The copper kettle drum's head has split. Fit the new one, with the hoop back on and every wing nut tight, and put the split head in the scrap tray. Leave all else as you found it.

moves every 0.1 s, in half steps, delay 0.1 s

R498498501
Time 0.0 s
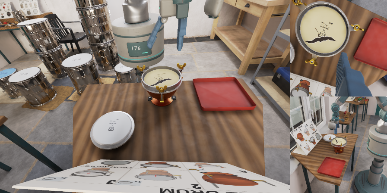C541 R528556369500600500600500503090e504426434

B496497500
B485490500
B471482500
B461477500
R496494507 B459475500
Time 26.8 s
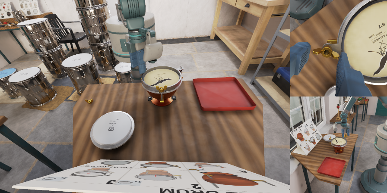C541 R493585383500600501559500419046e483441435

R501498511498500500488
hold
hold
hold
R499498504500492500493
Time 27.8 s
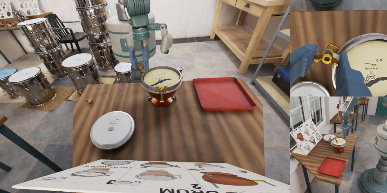C541 R496585387500600499597500474039e485439437

R497498522502390500500
R496490516502426500500
R496480507502466500500
R497468503500490500500
R499464504
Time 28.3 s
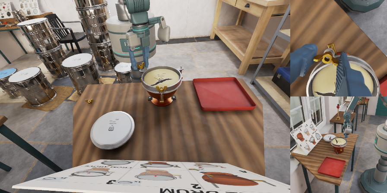C541 R495582391500600500591500540039e485437439

R500474502
hold
hold
hold
R475494508500504500500
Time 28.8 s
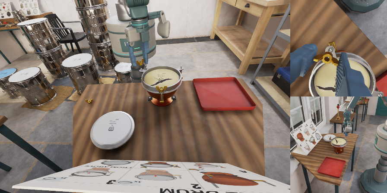C541 R495578391500600500591500541039e484434442

R447490513500510500500
R415490518500516498500
R394494520500522500500
R378508525500524500500
R376528526501526502500
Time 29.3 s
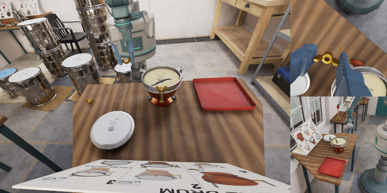C541 R476577394501600500596499528039e475432444

R380552525501524502500
R385568522500522502500
R389576523500522502500
R393578524499522504500
R399584524499522504500
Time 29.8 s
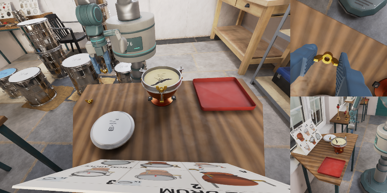C541 R445593400502600501600498507039e455439437

R408588522500520502500
R432588516500514502500
R459584508500508502500
R484568504
R497546503500500502514
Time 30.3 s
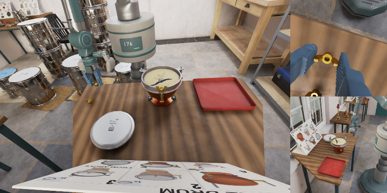C541 R426616404502600501600499493039e436458428

R501522502
hold
hold
R502498500
hold
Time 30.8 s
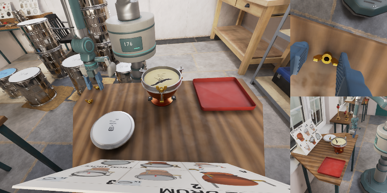C541 R426621405501600501600499494053e435464425

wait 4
R503498503
hold
R504496501
hold
hold
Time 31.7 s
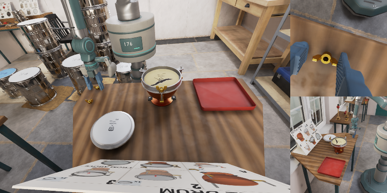C541 R427621404501600501600499494053e435464425

R501476502500502502500
R504450499498502501504
R519426490498504501500
R537416483500508500500
R560412468502514500500
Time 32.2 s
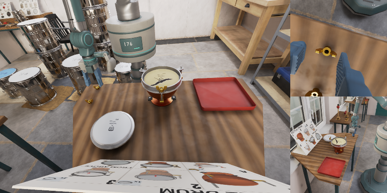C541 R428612403500600499600500492057e438456429

R577416456502520500503
R587420450500522500500
R589422448500524498503
R590424447500524498500
R591430443499524498500
